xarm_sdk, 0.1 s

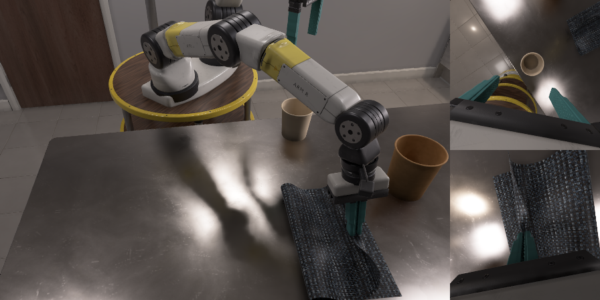R 825 -348 930, 20 -5 -98, -73 -68 -11, 3. L 509 -64 1195, 0 0 -100, 0 -100 0, 110. Camera 892 -911 1577, -46 61 -65, 80 60 -1
right.set_servo_cartesian([824.9, -347.8, 930.0, -173.5, -9.9, -48.3])
right.set_gripper_position(20)
left.set_servo_cartesian([509.4, -63.8, 1195.5, -179.9, 0.1, 0.0])
left.set_gripper_position(850)

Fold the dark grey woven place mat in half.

right.set_servo_cartesian([825.0, -347.2, 925.3, -173.1, -9.9, -48.8])
right.set_gripper_position(244)
left.set_servo_cartesian([509.0, -63.7, 1195.7, -179.9, 0.1, 0.0])
